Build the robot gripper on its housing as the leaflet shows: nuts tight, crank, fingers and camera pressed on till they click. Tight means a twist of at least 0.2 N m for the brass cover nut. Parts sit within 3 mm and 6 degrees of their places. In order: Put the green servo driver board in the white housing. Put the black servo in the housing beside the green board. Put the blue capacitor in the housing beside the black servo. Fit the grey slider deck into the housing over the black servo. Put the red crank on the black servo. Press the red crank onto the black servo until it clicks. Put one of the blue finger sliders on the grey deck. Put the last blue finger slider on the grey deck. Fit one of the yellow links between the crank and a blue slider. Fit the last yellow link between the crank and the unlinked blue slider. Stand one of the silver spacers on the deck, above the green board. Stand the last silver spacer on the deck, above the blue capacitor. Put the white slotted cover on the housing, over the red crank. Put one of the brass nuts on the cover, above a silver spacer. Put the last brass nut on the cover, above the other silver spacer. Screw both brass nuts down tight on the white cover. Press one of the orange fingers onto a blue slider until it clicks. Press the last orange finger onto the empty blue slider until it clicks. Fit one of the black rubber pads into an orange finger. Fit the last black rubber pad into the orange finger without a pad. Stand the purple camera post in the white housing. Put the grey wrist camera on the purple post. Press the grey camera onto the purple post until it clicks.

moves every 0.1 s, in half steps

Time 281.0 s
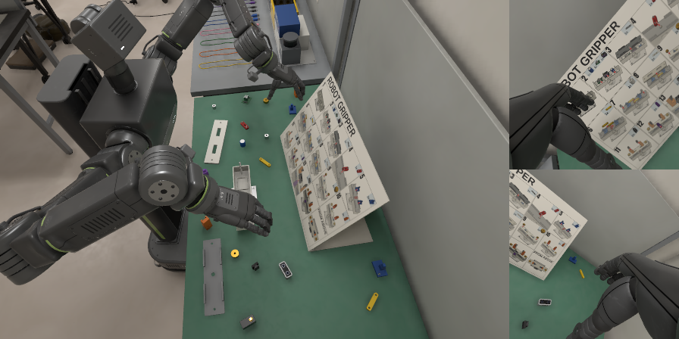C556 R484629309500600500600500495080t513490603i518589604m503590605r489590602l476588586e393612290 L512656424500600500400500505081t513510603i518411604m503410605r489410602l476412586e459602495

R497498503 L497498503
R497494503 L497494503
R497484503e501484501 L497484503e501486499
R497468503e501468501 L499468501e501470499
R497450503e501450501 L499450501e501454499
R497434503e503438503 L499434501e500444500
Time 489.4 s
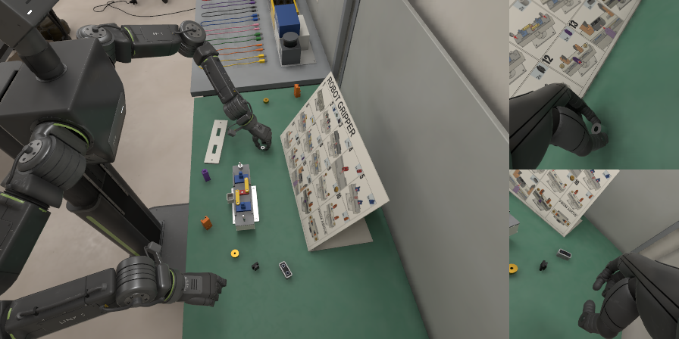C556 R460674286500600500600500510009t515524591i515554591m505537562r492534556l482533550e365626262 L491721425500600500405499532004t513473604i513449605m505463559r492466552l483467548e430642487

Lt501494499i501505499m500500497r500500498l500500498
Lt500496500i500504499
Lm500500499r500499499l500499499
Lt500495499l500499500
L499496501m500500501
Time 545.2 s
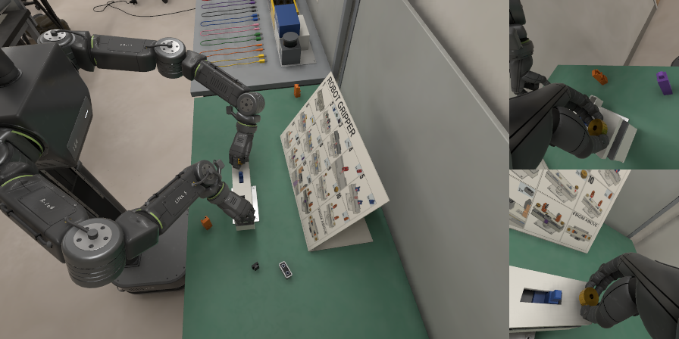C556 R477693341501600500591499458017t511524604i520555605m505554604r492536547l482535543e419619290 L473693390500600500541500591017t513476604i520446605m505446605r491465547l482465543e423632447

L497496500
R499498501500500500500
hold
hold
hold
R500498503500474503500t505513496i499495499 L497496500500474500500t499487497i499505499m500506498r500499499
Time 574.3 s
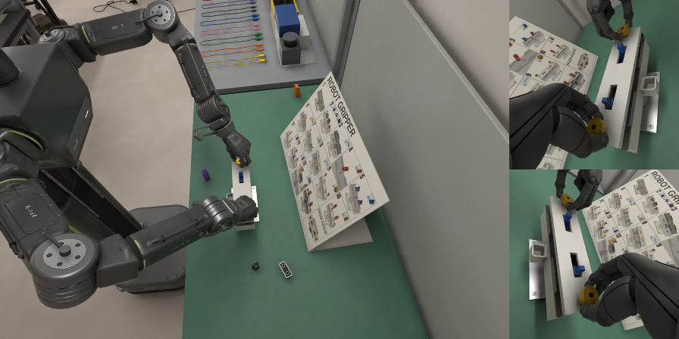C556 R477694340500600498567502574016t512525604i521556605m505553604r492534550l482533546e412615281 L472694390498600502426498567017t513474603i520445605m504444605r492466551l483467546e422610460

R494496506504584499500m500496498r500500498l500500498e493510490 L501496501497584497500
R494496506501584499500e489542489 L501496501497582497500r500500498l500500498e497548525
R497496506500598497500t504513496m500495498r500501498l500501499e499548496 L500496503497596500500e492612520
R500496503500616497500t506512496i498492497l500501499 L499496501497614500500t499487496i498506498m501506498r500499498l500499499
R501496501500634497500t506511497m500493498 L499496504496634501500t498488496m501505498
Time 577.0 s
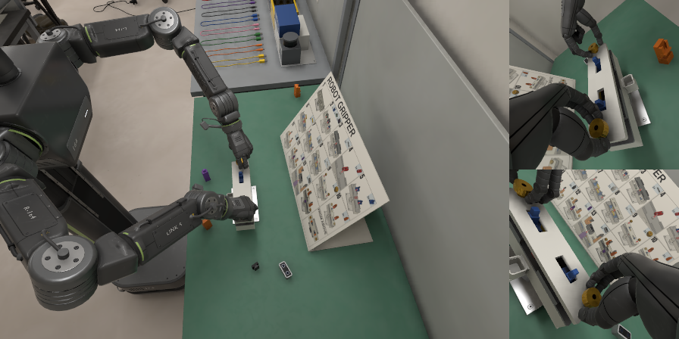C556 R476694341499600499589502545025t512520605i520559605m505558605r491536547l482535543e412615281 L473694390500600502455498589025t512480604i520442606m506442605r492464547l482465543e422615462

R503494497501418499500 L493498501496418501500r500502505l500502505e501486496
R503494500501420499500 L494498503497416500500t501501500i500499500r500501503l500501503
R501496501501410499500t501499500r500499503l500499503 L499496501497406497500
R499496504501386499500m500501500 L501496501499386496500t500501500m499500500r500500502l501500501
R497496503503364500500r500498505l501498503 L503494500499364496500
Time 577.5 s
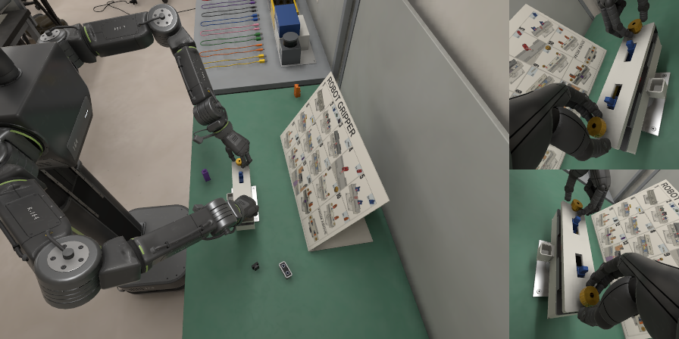C556 R477694340499600497546503589026t512520605i520559605m505559605r491535549l481534545e413619282 L472694390498600501411498546028t513481604i520441606m506440605r492466552l482467547e422615461

R496496504506346500500i500501500r500500503l501499504e557560582 L503496500499348496500l500500501e518532416
R496494504507356501500r500500503 L500496500500358494500r500500502l500500501
R496494507507398501500 L497496500501398496500l500500501e514506421
Rr500500502 L496496501l500500501
Rl500500501 Lr500500501l500500501
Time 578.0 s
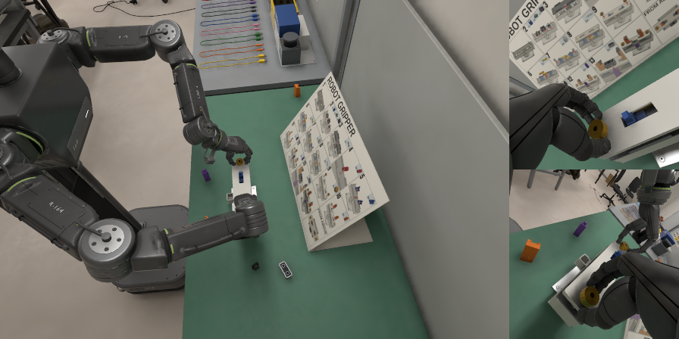C556 R477694341500600500470500595028t512519605i520560605m505560605r491535553l482533549e421627294 L473694390500600500405500469028t512481604i520441606m505441605r492466555l482467549e424620449

hold
R496498501r500500501
R497498500500498500500
Rr500499501
hold
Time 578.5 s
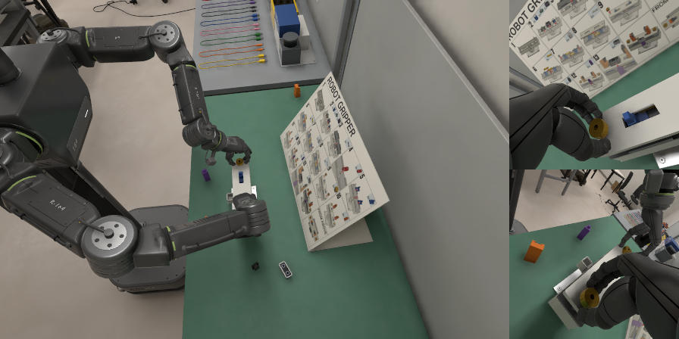C556 R477694341500600500466500594028t512519605i520560605m505560605r491534555l482533550e422627295 L473694390500600500406500466028t512481604i520441606m505441605r492466555l482467550e424619447

R497498503
Rt500505500i500496500m500496500 Lt500496500i499506500m500504500
Rt500506500 Lm500505500
R497498503499512499500i500496500m500496500 L499498501500510500500t500496500m500505500
R499498501499536499500t500503499i500499500m500499500 L499498501500536500500t500499500m501500500
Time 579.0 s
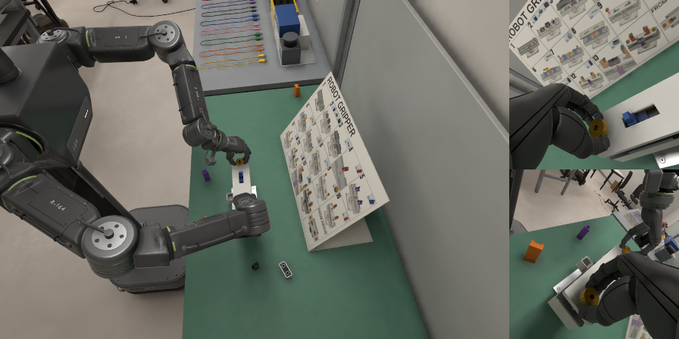C556 R477694341500600500468500595020t512523605i520556605m505556605r491534555l482533550e422627295 L473694390500600500405500468021t513478604i520445606m505445605r492466555l482467550e424619447

R497498500499570499500t501509497i499497499m500497499r500500499l501500499 L497498503500570500500t501495499i500504499m500501499r500500499
R497498500499606499500t502515495i499494498m500495497r500500497l501500498e453476428 L496498501500606500500t501489497i499507498m500504498r500500497l501500498e490480569
R496498501500628500500t502515495i499493498m500494497 L496498504499628501500t501485495i499508497m500507497
R494496503501628499500i499491498m500493498r500500498l501500498 L496498504499628501500
R496496504503620497500r500500498l501500498e474436463 L496498504497620500500t500485496i499509498m500507498r500500498l501500498e487468541
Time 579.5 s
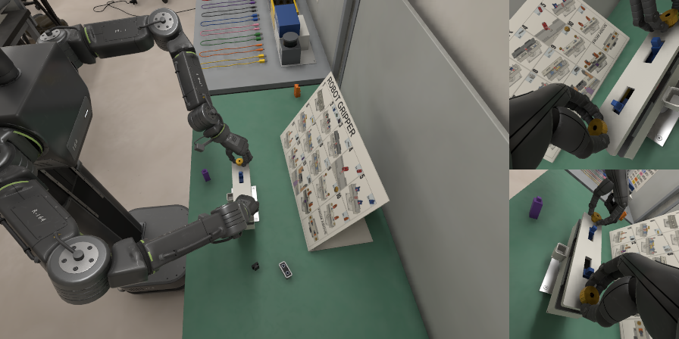C556 R477694341500600497527503596017t512526604i520557605m505555604r491534553l482533547e414623284 L473694390499600501404499527017t514476604i520446605m505445604r492466553l482467548e423616458

R496496504503608497500r500500498 L496498504497608500500r500500498
R494496503506598497500r500500498l500500498e501430501 L497498503497600500500i499509497r500500498l500500498
R493496504504590499500 L500498503497592497500t499487496m500509497r500500498l500500498
R494496506504586499500t502514496m500496498r500500498l500500498 L501498501497586497500t500489496m500508497r500500498
R496496504503592497500 L501496501497590497500i498508498m500509497r500500498l500499498
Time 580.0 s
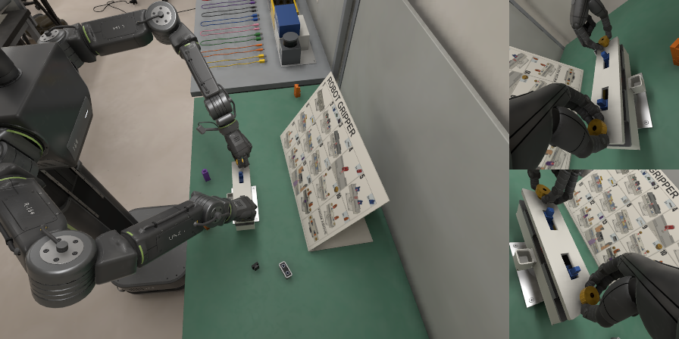C556 R477694341499600499583502556017t511526604i520556605m505555605r492533550l482533544e413612282 L472694390499600502444498583017t514476604i521447605m505445605r492466549l482467545e422612461

R499496504503608497500 L500496503497606500500t500486496r500499498
R500496503501624496500t505513496m500493497r500501499l500501499 L499496504496624501500
R501496504500642497500 L499498504496640501500
R501496504499646496500e554528568 L497498503493644501500t497486496m500506498r499499499l500499499e518562380
R501496504499614496500 L496496501492612503500t496488496m500505498
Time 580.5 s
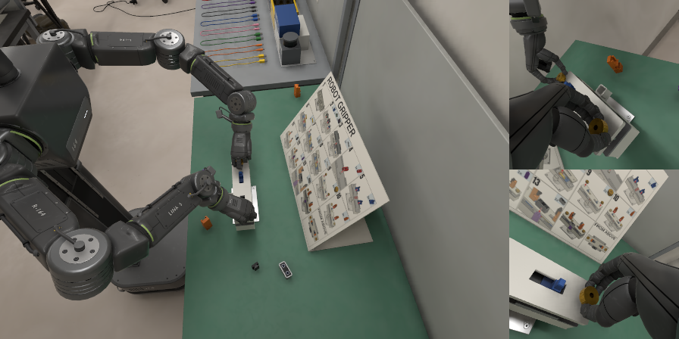C556 R477694341498600500599502487017t512526604i520556605m505555604r492534548l482534543e416619285 L473694390501600503512497599017t516475604i520446606m505446605r492465548l482466543e422630456

Ri498491497m500494498r500501499l500501500 L496496501492570503500t495490497i499507498r500499499
R500496503 Lt495491497m500505498
Rt505516495i499493498m500496499 Li499506498
R499496501
L497496500500502500500
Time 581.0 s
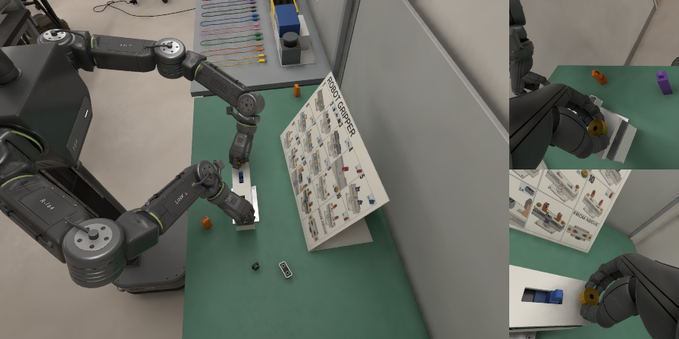C556 R477694341500600500591500458017t511524604i520555605m505554604r492535548l482535543e419620290 L472694390500600500542500591017t513476604i521447605m505445605r492464547l482465542e423632447

Rt506516495r500501499 Lt498488497
Lm500506498
R499498501500500500500 Li498506498
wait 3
R499498501499474501500t505514496i499494498 L497498500500472500500t499489497i499505499m500505498
R501498501499442501500t502506499i499497500m500498500 L500498500501440499500t499495499i500502499m500502499
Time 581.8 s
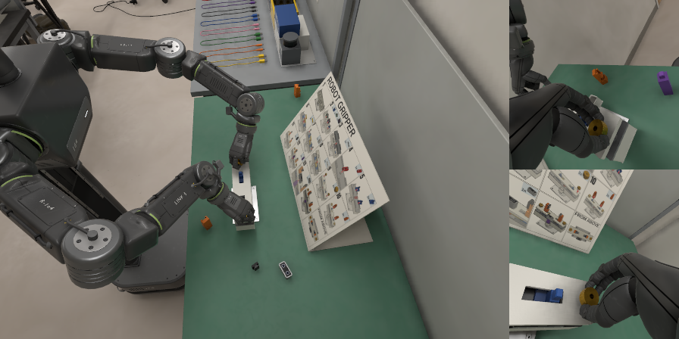C556 R477694341501600500593500463018t512524604i520555605m505554604r492536547l482535543e419620290 L472694390500600500537500593018t513476604i520447606m505445605r492464547l482465542e423632447

R501498501499402501500t500499500i500501500m500501500e463482455 L500498500501400499500t500501500i500499500m500499500e486474599
R500498503499376501500i500501500 L499498501499376499500t500501500m500499500
R499498501500376500500t499499500i500502500m500502500 L496498501496376499500t500502500i499499500m500498500e488432581
R497496500501388499500t499498500i500503500m500502500 L492496500494388500500t500502500i499499500m500497500e499406538
R496496499503402500500m500503500 L493496499494402500500t500503500i500498500m500497500
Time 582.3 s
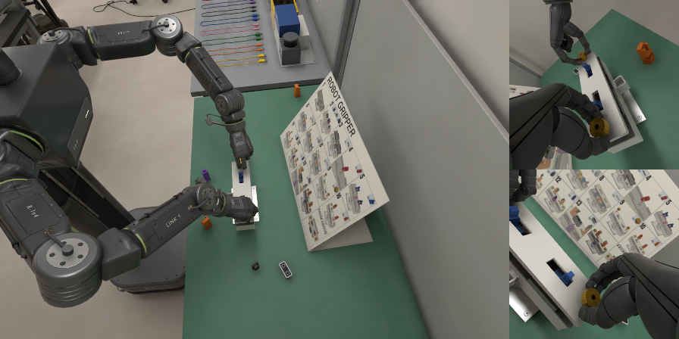C556 R477694341499600499596501527023t512521604i520557605m505557605r492536547l482535543e413616282 L473694390501600503472498596023t513479604i520444606m505443605r492464547l482465542e421623463

R497496497503410500500m500502500 L493496499494412500500
R500496497501420499500 L493498501497420500500i500497500r500500501l500500501e510382433
R504494499503428497500e501506501 L493498504496428501500m500499500r500500503l500501503e504434462
R504494499501434496500 L493498504496432501500r500501503e499500504
R501496501501434499500t501499500r500500501l500500501 L494498503497432500500r500503503l501502503e497538525
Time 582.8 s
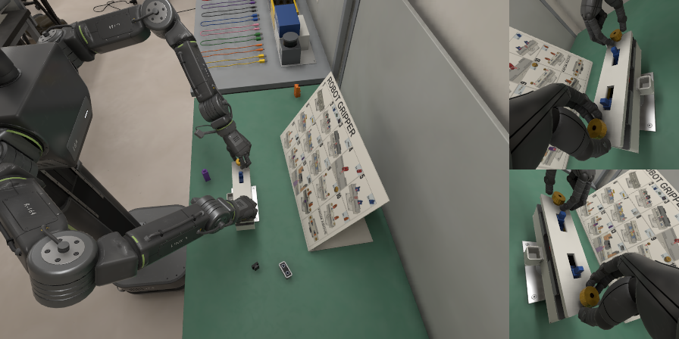C556 R477694341499600499566501575026t512520604i520559605m505559605r492536547l482535543e413612282 L472694390499600501425499566028t513481604i520440606m505440605r492465550l482466545e422605456

R499496504501424499500i500501500r500499503l501498503 L500496503499422499500r500502503l501501503
R497496503500396500500m500501500r500497504l500498504 L503496503500396497500r500501503l500500502
R497498503503370500500r500499505l500499502 L501496501500370497500l500500501e514534449
R496498504504350501500l500500501 L500496500500350497500r500500502l500500501
R496496504507358501500r500500503l500500501 L499496499501360496500l500500501e517522407
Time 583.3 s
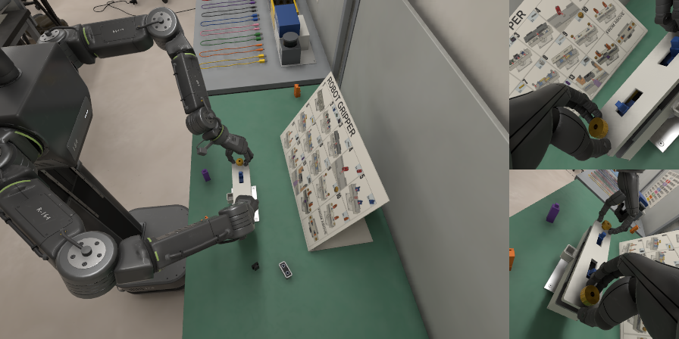C556 R477694340500600498500502600028t513519604i520560605m505560605r492534553l482533547e416624286 L473694390499600500400499499028t513481604i520440606m505440605r492467554l482467548e423613454

R494494506506398500500 L497496500501400496500r500500502l500500501
R494494506r500500502l500500501 Ll500500501
Rl501500503 L494498503501476499500l500500501
Ll500500501
hold
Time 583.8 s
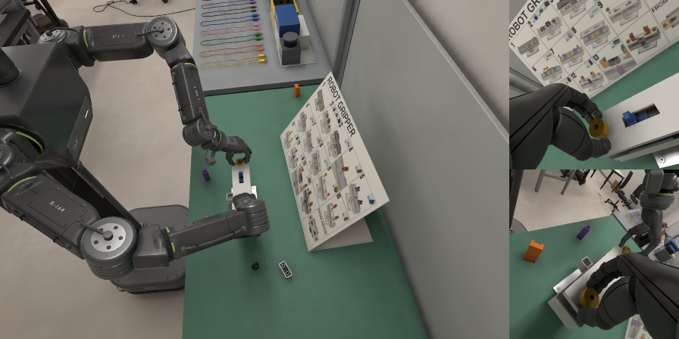C556 R477693341500600500466500594028t513519604i520560605m505560605r492534555l482533550e421628295 L472694390500600500406500466028t513481604i520440606m505440605r492467555l482467550e425615446

hold
Rt500504500i500496500m500496500 Lt500496500i500506499m500504500
R499498501500504500500t500505500i500495500 L499498501500504500500t500495500m500505500
R497498503500528500500i500495500m500496500 L496498501500528500500t500495500i500505500m500505500
R497498503500558500500i500499500m500499500e476488459 L496498501500558500500t500498500i500501500m500501500e493508550
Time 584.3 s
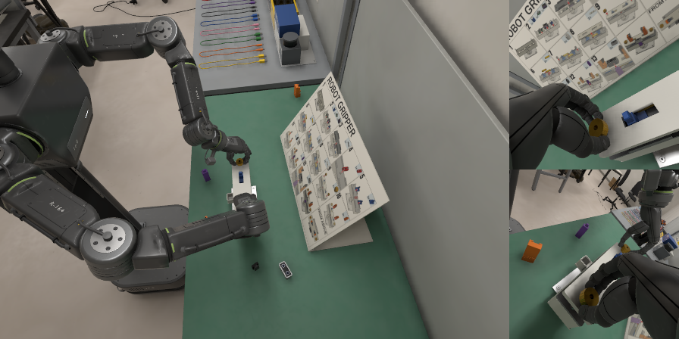C556 R477694341500600500469500595020t513523605i520556605m505556605r492534555l482533550e421628294 L473694390500600500405500469020t513478605i520445605m505444605r492467555l482467550e425615446

R497500500497596500500t501508498i499497499m500497499r500500499l500500498 L496498501500596500500t501492498i499504499m500503499r500499499l501500499e486526585
R497498500499624499500t502514496i499494498m500494498r500500497 L497498503500624500500t501486496i499507498m500505498r500500497l501500498
R496498501501630499500t502515495i499492497m500494497l500500498e454450435 L497498503499630499500t501485495i499508497m500507496
R494496503503624497500i498490497m500493497r500500498l501500498 L497498503499626499500t500485495i499509497m499509496r500500498l500500498
R494496503504614499500m500493498r500500498 L497498503497614500500m499508497r500500498l500500498
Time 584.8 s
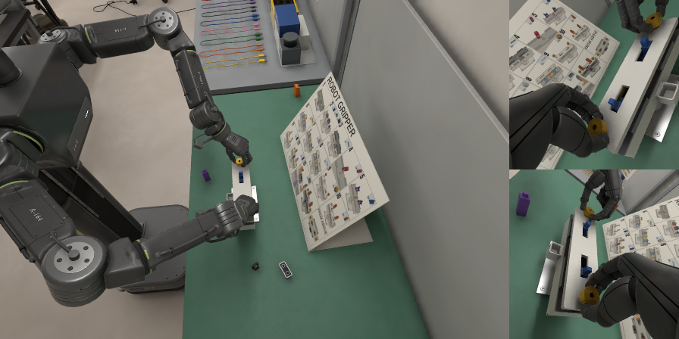C556 R477694341500600497538503592017t512526604i520556605m505554604r492534552l482533548e413621282 L472694390499600502407499537017t514475604i520446605m505445605r492467552l482467547e422616460

R494496503504604499500t503514496r500500498l500500498e494444492 L497498503497606500500r500500498
R493496504504596499500r500500498l500500498 L500496503496596499500m500509497r500500498l500500498
R494496506504592499500 L503496503497592497500
R496496504503596497500r499500498l500500498 L501496501497594497500t500487496r500500498l500499498
R497496506501610496500 L501496501496608499500
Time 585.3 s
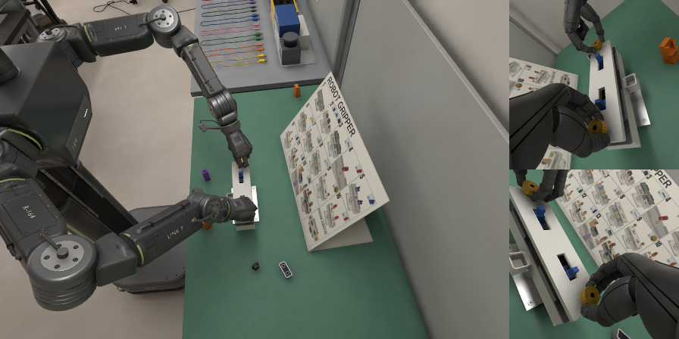C556 R477694341498600499589502546017t511526604i520557605m505555605r492534549l482533545e412615281 L473694390500600503454497589016t515476604i520447605m504446604r492467549l482466544e421616463

R499496504501626496500 L500496503496626501500t497485496m501507498r500499498
R500496503500642494500r500501499l500501499 L500496503494642503500
R500496503500646494500e553526566 L497496503493646501500
R500496503499614496500 L496496501492612503500t495486495m500506498r499499499l500499499
L494496500492570503500t495488496i498508498
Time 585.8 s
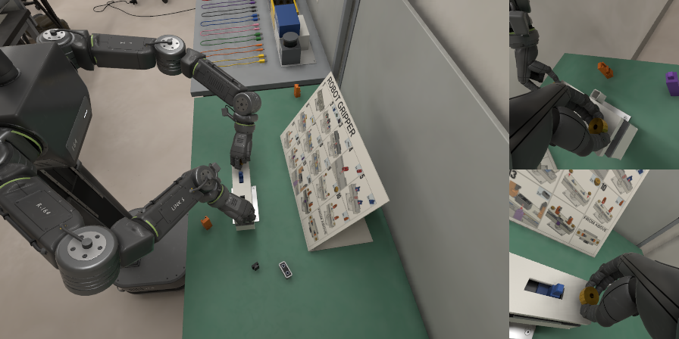C556 R477694341500600501594501466017t511525604i520555605m505554605r492535548l482534543e417621287 L473694390501600501534498594017t514475604i521446605m505445605r492465547l482465543e422632451

Ri499491498r500501499l500501499 Lt495490497i498507499m500505498
Lr500499500
Rt505516495i499492498 L496496499500504500500t497491497
Rt505515496m499495498r500501499 Lt497492497i499505498m500504498
R500496503500496500500t504511497i499495498m500496498 L497496500500496500500t498494498i499503499m500503499e503492497
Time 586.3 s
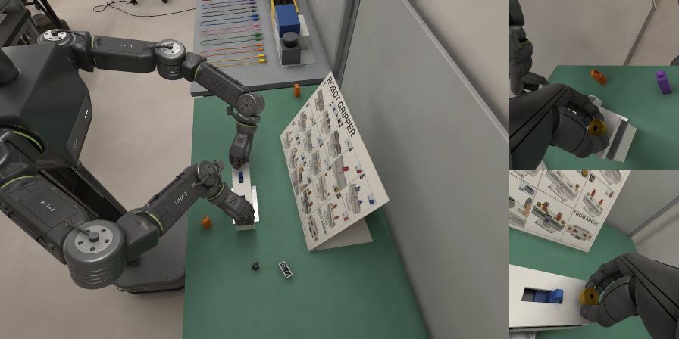C556 R477694341500600500591500458017t511525604i520555605m505554605r492536547l482535543e419621290 L472694390500600500542500591018t513476604i520447605m505445605r492464547l482465543e423633446

R500496503500474500500t501504499i500498499m500499499 L497498500500472500500t499498500i500501500m500501500e500490528
R501496501500442500500t500499500i500501500m501501500r500499501 L499498501500442500500t500499500i500499500m500499500
R499498501499404501500t500499500i500501500m500501500e466484455 L499498501501402499500t501500500i500499500m500498500
R497498500499376501500t500499499i500502500m500502500 L497498503500376500500t501501500i500498500m500498500
R496498499500376500500t500499499i500503500m500503500e464472459 L494496500497374500500t500502500i500498500m500497500e488434581
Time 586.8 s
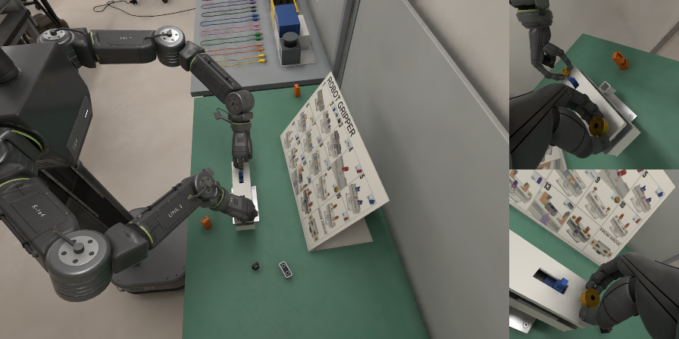C556 R477694341499600499600501496022t511521604i520556605m505556605r492535548l482535543e415619284 L473694390501600503504497600022t513478605i521443606m505443605r492464547l482465543e421629458

R496498499501386499500t500498500i500503500m500503500 L493496499494388500500t500504500i499497500m500496500e500408537
R497496500501402499500m500502500 L493496499493402499500t500503500m500498500
R500496500501412499500m500502500r500500502l500499502 L494496500496412499500i500497500r500500501l500500501e511368455
R501496499501420499500m500501500e506476508 L494498503497420500500i500499500r500501504l500500503e510392445
R504494499503426497500t501500500l501498502 L492498503497426500500r500501503l500501503e504448470
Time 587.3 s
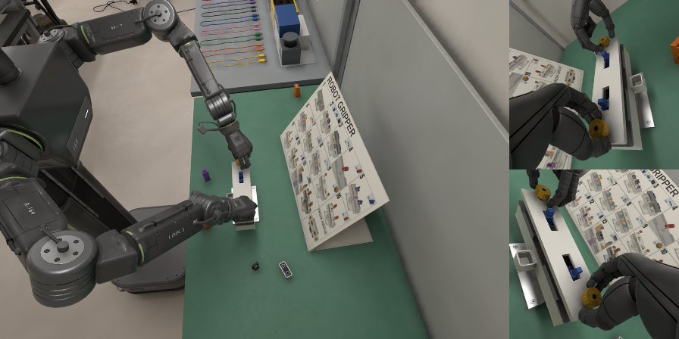C556 R476694341499600499581502559027t511519604i520559605m505559605r492535549l481534544e413612282 L473694390501600502441499581028t513481605i520440606m505440605r492465549l482465544e422609458

R503494500503430497500r500500502l501498502 L493498501497430500500r500501505l501502505e499510507
R501494501503430497500l501498503 L496496501497430500500r500501504l501502503
R499496504501416499500l500500504 L500496503497414497500r500501504l500501502
R497498503500390500500r500500502 L503496503500390497500r500500502l500500501
R497498503501364501500l500501502 L501498501500364497500l500500501e514534446
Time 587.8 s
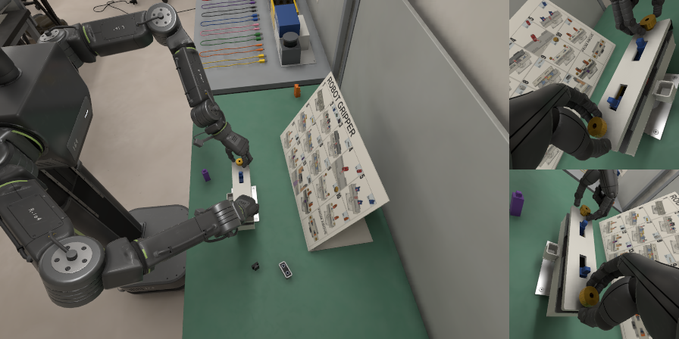C556 R477694341500600498542502591027t512519604i520559605m505559605r492535552l482533548e413620282 L472694390499600501409498542028t513481605i520440606m505440605r492466555l482467549e422612459

R496498504504348501500 L501496499500348497500e519528412
R494496506507364501500r500500502l500500501 L499496499500366494500l500500501
R494494506507408501500 L497496500501408496500
hold
R496494504500480500500r500499501
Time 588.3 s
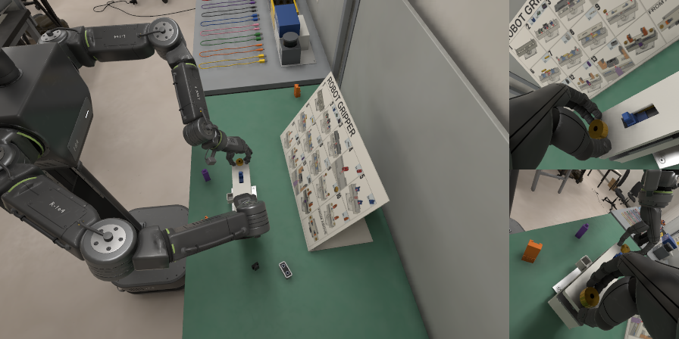C556 R477694341500600501469499595027t512519604i520559605m505559605r492535554l482533550e421628294 L473694390500600500405500469028t513481605i520440606m505440605r492466555l482467550e425616447

Rt501500500
hold
Rr500500501
hold
Rt500505500i500496500m500496500 Lt500495500i500507499m500505500
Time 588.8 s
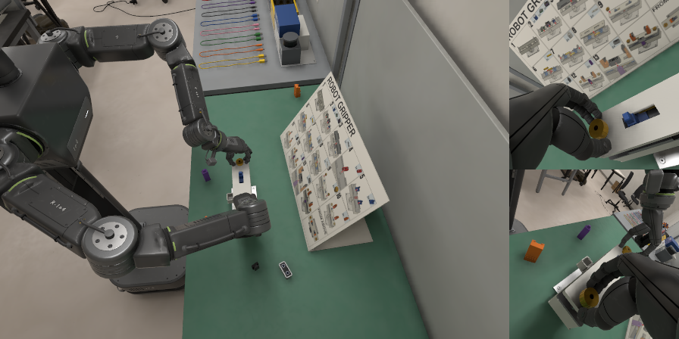C556 R477694341500600500466500594027t513520604i520559605m505559605r492534556l482533550e422628295 L473694390500600501406500466028t513481605i520440606m505441605r492466555l482467550e425617446

R496498501
R496498501500516500500i500496500m500496500 L496498501500514500500t500495500m500505500
R496500501500542500500i500499500m500499500e484490470 L496498501500542500500t500495499m500502499
R497500500499578499500t501508498i500497499m500497499r500500498l501500499 L496500501499578501500t501489497i499505499m500504498r500500498l501500498e490502564
R497498500499614499500t502515495i499494498m500495497l501500498 L497498503499614501500t501484495i499508498m500507497
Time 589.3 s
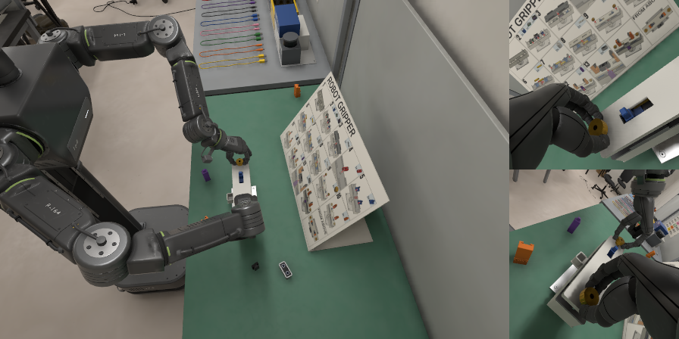C556 R477694341500600499488501599019t512525604i520556605m505556605r492534555l482533549e420626292 L473694390499600501401500488018t513476604i520445605m505445605r492466554l482467549e424616449

R496498501500630500500t502515495m500494497r500500497 L497498503497628500500r500500497l501500498
R496496501501628499500t502514496i499492498m500492498l501500498 L497498503499626499500t500485495i499509497m500508497l500500498
R497496503503616497500i499491498r500500498l500500498e480436469 L497498503499618499500r500500498l500500498e489468537
R497496503504606496500r500500498l500500498 L497498503499608499500r500500498l500500498
R494496503504596496500r500500498l500500498e501438501 L497496503497598500500
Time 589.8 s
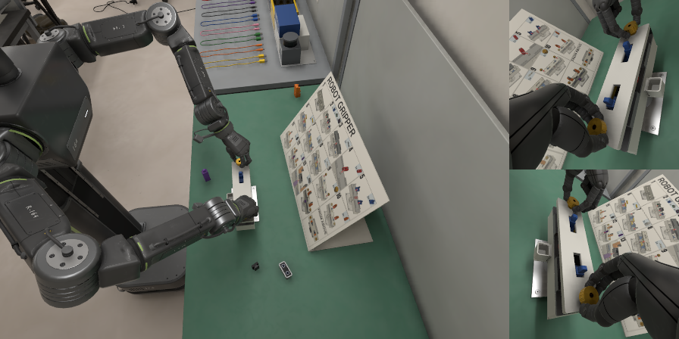C556 R477694341500600497562502578017t513525604i521556605m505553605r492534551l482533546e413616282 L472694390499600502421498561017t512474604i521446605m505444605r492466551l482467546e422613460

R493496504504588499500 L500496503497588497500m500509497r500500498l500499498e499512510
R494496506504584499500m500495498r500500498l500501498e500498500 L501496501497584497500
R496496504503590497500 L501496501497590497500t502487496r500500498l500499498
R499496504501608496500r500500498 L499496501497606500500
R500496503500626497500t504513496m499492497r499501498l500501499 L499496501496624501500
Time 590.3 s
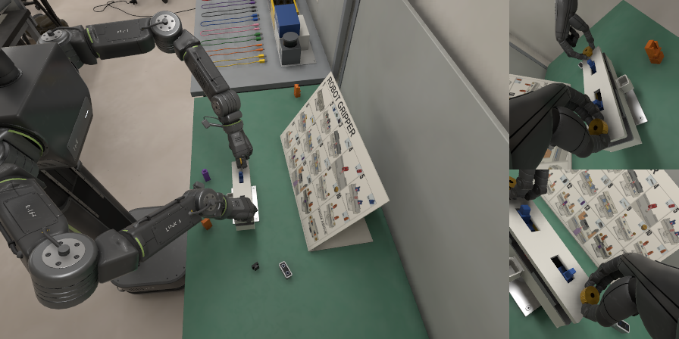C556 R477694341498600499595502530017t511526604i521556605m505555605r492534549l482534544e412614281 L473694390500600503469497595017t515476604i520447605m505446605r492466548l482466543e421621463

R500496503501642496500e540534551 L497496503496642501500t499484495m500506498r500499499l500499499e512584417
R501496501500642494500 L496496501494644503500
R500496503499608496500 L496496501492610503500
hold
Rt503515495i498493498m501496498r500501499 Lt498486495m500507497r499499499
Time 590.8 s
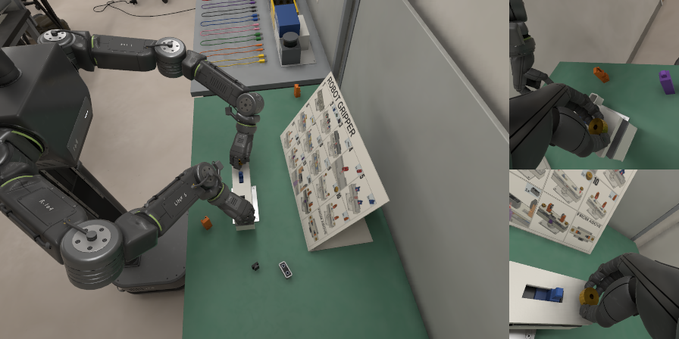C556 R477694341500600500592500461017t512524604i521554605m504553605r491535548l482535543e419619289 L473694390500600500540500592017t515475604i521446605m505446605r492465548l482465543e423632448

hold
R499496501
hold
R499496501500502500500
Rt505516495m500495498r500501500
hold
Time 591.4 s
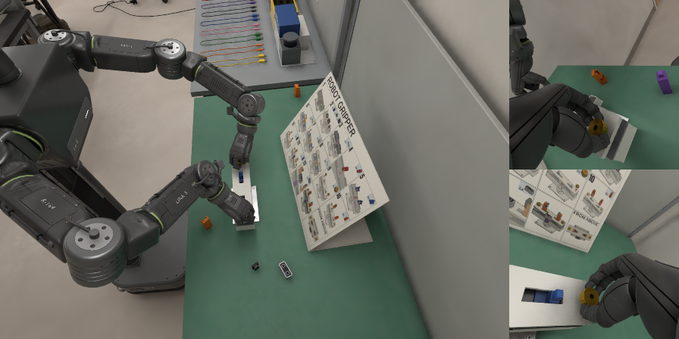C556 R477694341500600500591500458017t512524604i520555605m505554605r491536547l482535543e420620290 L473694390500600500542500591017t514476604i520447605m505446605r491465547l482465543e423632446

hold
R500496503499472501500t503511497i499495498m500496498 L497496500501472499500t498489497i499505498m500505498r500499500
R501498501499442501500t501503500i500498500m500499500e480492472 L497498500501442499500t499497500i500502500m500501500r500499500
R499498501499402501500t500499500i500501500m500501500 L499498501501400499500t500501500i500499500m500499500r500501500
R499498501500376500500t499499500i500502500m500502500e460474446 L499498501500376500500t501501500i500498500m500498500r500501500e483452599
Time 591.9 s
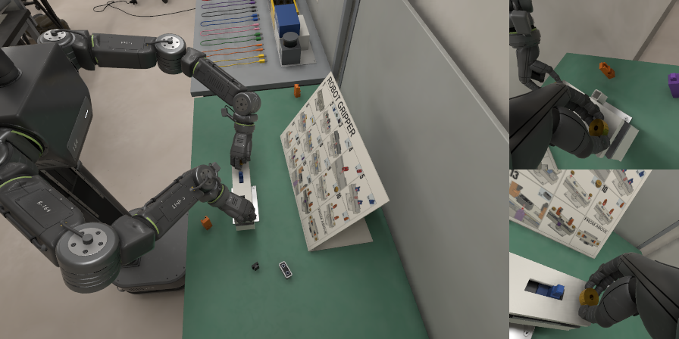C556 R477694341500600500598500479020t513522605i520555605m505555605r492536547l482535543e417619287 L473694390501600502521498598019t513478605i521446605m505445605r491464547l482465543e422631454

R497498500500374500500t499499500m500502500 L496498501497374500500t501501500i500498500m500498500
R497496500501384499500t499498500i500503500m500502500 L493496501496386499500t501502500i500498500m500497500
R497496500503398500500m500502500 L492496500494400497500
R499496499503408500500 L493498501496410499500m500498500
R501496499501414499500e506480508 L492498500494414500500t499501500i499499500r500500502l500501501e506436483
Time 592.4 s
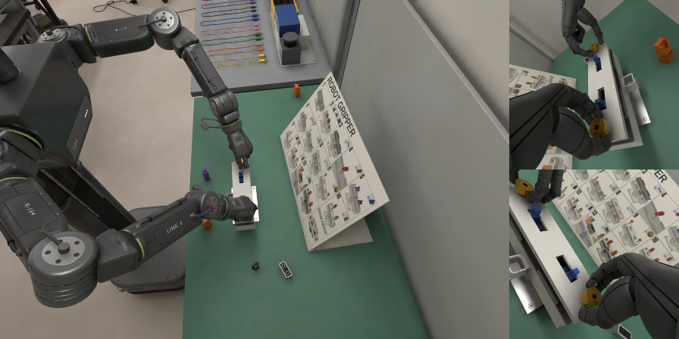C556 R476694341498600499589502546025t512520605i520559605m505558605r492536547l482535543e413613282 L473694390501600503454498589025t514479604i521442605m505442605r491465547l482465543e421615462

R504494499503418497500 L492498500496418501500i499499500m500499500r500501503l500502504e500492500
R503496500503420497500e499522499 L494496500497416500500t499501500i499499500r500501506l500501503e497538514
R500494503501408499500m500501500r500499501l500500501 L499496501497406497500i500499500l501502503
R499496504503384500500t501499500r500498503e516586521 L503496503499382496500l501501503
R497496506503360500500 L504496501499362496500r500500502
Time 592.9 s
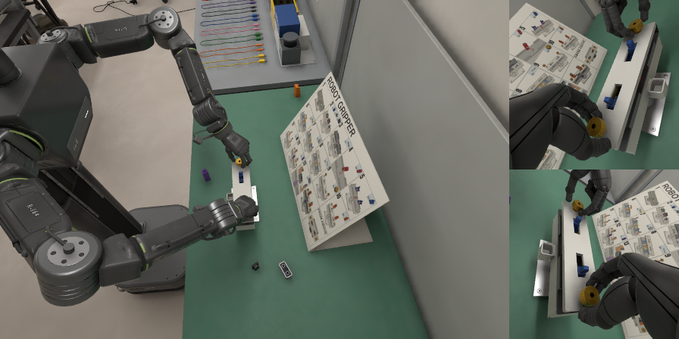C556 R477694341499600497545503589026t512520605i520559605m505559605r492535548l482535544e414617283 L472694390498600501410498544027t513480604i520441605m505440605r491466553l482467547e421618462

R497496503506346500500r500499504l500500501 L503496500499346496500e519528412
R494496503507360501500r500499504l501498503 L500496500501362496500r500500501l500500501e521512399
R494496506507402501500r500500504l500499503 L497496500501402496500r500500501l500500501
Rr500500502 Ll500500501
Rr500500501l500500501
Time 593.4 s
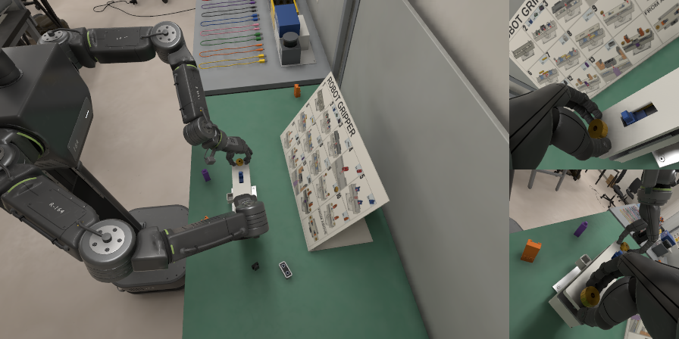C556 R477694341500600500469500595027t513519605i520559605m505559605r492534554l482533547e421628294 L473694390500600500405500469027t513481604i520441605m505441605r492466555l482467549e424621449

Rr500500501l500500501
Ri500501500l500500501
Rr500500501l500500501
Rt500505500i500496500m500495500l501499502 Lt499495500i500505500m500505500
hold
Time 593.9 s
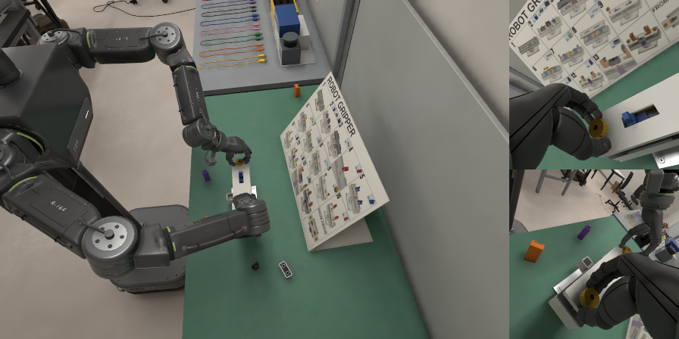C556 R477694341500600500466500594027t513519605i520560605m505559605r492534555l482533549e422628295 L473694390500600500406500466027t513480604i520441605m505441605r492466555l482467550e424621448

R497498500499514499500t500505500i500495500m500495500 L497498503500514500500m500505500
R497498500499540499500t500503499i499500500m500499499 L497498503500540500500t501496499m500501499e497490525
R497498500499574499500t501508498i499498499m500498499r500500498l500501499e464482445 L497498503500574500500t501490497i499504499m500504498r500500498l500500499
R497498500500610500500t501512497i499495499m500495498l501500498 L497498503500610500500t501484495i499507498m500506497l501500498
R496496501500628500500t502513496i499493498m500494498r500500497l501500498e452456430 L497498503500628500500r500500497
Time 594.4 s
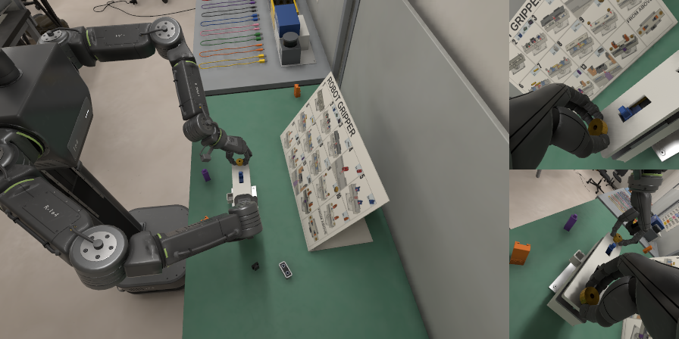C556 R477694341500600498494502600018t512525604i520557605m505556605r492534554l482533549e418626289 L473694390500600501400500494018t514476604i520445605m505445605r492466554l482467549e424618453

R497496503501628499500t502513496i499492498m500493497l501500498 L497498503497628500500i499508498m500507498l501499498
R497496503503618497500m500492497r500500498l500500498 L497498503497618500500r500500498l501500498
R497496503504608496500r500500498l500500498e486456483 L497498503497608500500r500500498l500500498e494458514
R494496503506598497500m500494498r500500498l500500498e499442499 L497498503497600500500r500500498l500500498e499468501
R493496504504592499500 L500496503499592499500
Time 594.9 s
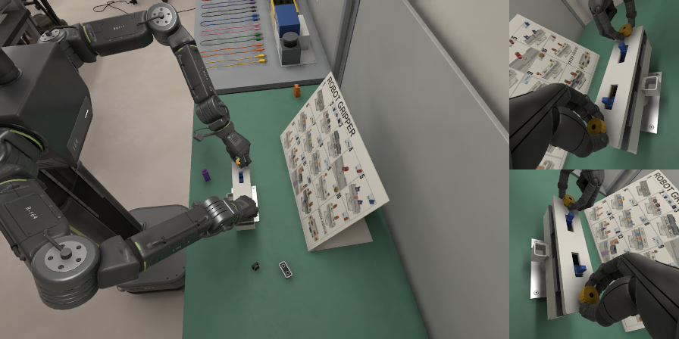C556 R477694340499600497566502575017t513525604i521556605m505554604r492534551l482533546e412616281 L472694390499600502424498565017t513474604i521446605m505444605r492466551l482467545e422612461

R494496506504588499500r500500498l500501498 L501496501497588497500m500510496r500500498l500499498
R497496506503596497500e506516503 L501496501497594497500
R499496504501612496500 L501496501496610499500t499486496m500508498r500499498
R500496503501628496500r500501499l500501499 L499496501496628501500
R500496503501644496500e544532555 L499496501496644501500
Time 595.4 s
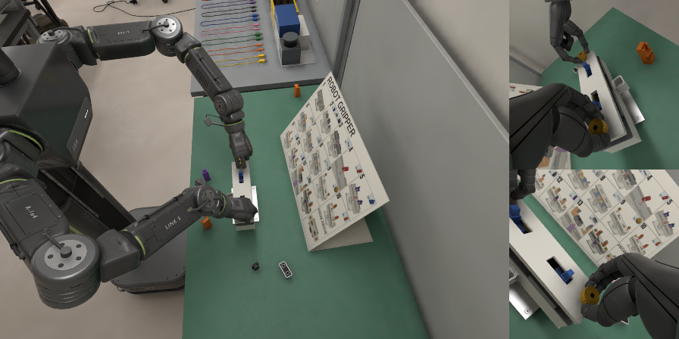C556 R477694341498600499598502520017t511526604i520556605m505555605r492534549l482534544e413617282 L473694390500600503479497598017t515475604i521446605m504446605r492466548l482466543e421625462

R500496503499640496500 L497496500494640503500t497486496i498506498m501505498r500499499l500499499
R501496501499604496500t504512496r499501499l500501499 L497496500492604503500t496489496i498506498
R500496503497562497500 L496496499494562503500t495491497i499505498m501504498r500499499
L496496499496528501500r500499499
Rt504515495m499496498r500501499 Lt496489497i499506498m500505498
